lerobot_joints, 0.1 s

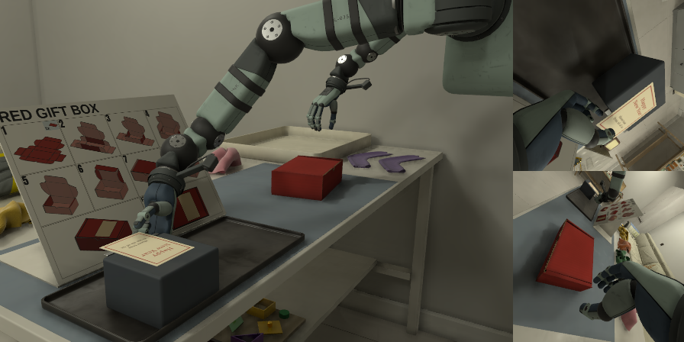R joints 112 23 19 77 -13 -37 -84, 563 -159 931, 0 0 -100, 20 98 0, 39, tips 12 14 105, 18 65 105, 4 66 105, -11 66 102. L joints 85 19 -16 57 40 -29 -102, 367 623 858, -45 89 0, 0 0 100, 16, tips 12 -20 104, 13 -60 105, 5 -36 62, -8 -34 56. Torso joints 786. Base. Camera -219 1002 1123, 66 -72 -23, -74 -67 1
{"right_j1.pos": 112.4, "right_j2.pos": 22.9, "right_j3.pos": 19.3, "right_j4.pos": 77.0, "right_j5.pos": -13.1, "right_j6.pos": -36.7, "right_j7.pos": -84.2, "right_grip.pos": 49, "right_thumb_x.pos": 12.3, "right_thumb_y.pos": 13.5, "right_thumb_z.pos": 104.7, "right_index_x.pos": 17.5, "right_index_y.pos": 65.5, "right_index_z.pos": 105.4, "right_middle_x.pos": 3.5, "right_middle_y.pos": 65.6, "right_middle_z.pos": 105.0, "right_ring_x.pos": -10.7, "right_ring_y.pos": 65.9, "right_ring_z.pos": 102.2, "left_j1.pos": 84.5, "left_j2.pos": 18.8, "left_j3.pos": -16.1, "left_j4.pos": 57.4, "left_j5.pos": 40.5, "left_j6.pos": -29.2, "left_j7.pos": -101.5, "left_grip.pos": 20, "left_thumb_x.pos": 12.4, "left_thumb_y.pos": -19.7, "left_thumb_z.pos": 104.5, "left_index_x.pos": 12.9, "left_index_y.pos": -59.9, "left_index_z.pos": 105.0, "left_middle_x.pos": 4.7, "left_middle_y.pos": -36.4, "left_middle_z.pos": 62.4, "left_ring_x.pos": -8.3, "left_ring_y.pos": -33.8, "left_ring_z.pos": 56.0, "t1.pos": 785.9, "forward.pos": 0.0, "left.pos": 0.0, "turn_left.pos": 0.0}

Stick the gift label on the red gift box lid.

{"right_j1.pos": 112.5, "right_j2.pos": 22.9, "right_j3.pos": 19.3, "right_j4.pos": 77.0, "right_j5.pos": -13.1, "right_j6.pos": -36.6, "right_j7.pos": -84.2, "right_grip.pos": 49, "right_thumb_x.pos": 12.5, "right_thumb_y.pos": 13.5, "right_thumb_z.pos": 104.6, "right_index_x.pos": 17.5, "right_index_y.pos": 65.2, "right_index_z.pos": 105.4, "right_middle_x.pos": 3.6, "right_middle_y.pos": 65.2, "right_middle_z.pos": 105.0, "right_ring_x.pos": -10.6, "right_ring_y.pos": 65.6, "right_ring_z.pos": 102.2, "left_j1.pos": 84.5, "left_j2.pos": 18.8, "left_j3.pos": -16.1, "left_j4.pos": 57.3, "left_j5.pos": 40.5, "left_j6.pos": -29.2, "left_j7.pos": -101.5, "left_grip.pos": 12, "left_thumb_x.pos": 12.4, "left_thumb_y.pos": -24.7, "left_thumb_z.pos": 104.5, "left_index_x.pos": 12.1, "left_index_y.pos": -56.5, "left_index_z.pos": 104.9, "left_middle_x.pos": 4.6, "left_middle_y.pos": -36.4, "left_middle_z.pos": 62.6, "left_ring_x.pos": -8.3, "left_ring_y.pos": -33.9, "left_ring_z.pos": 55.1, "t1.pos": 785.9, "forward.pos": 0.0, "left.pos": 0.0, "turn_left.pos": 0.0}
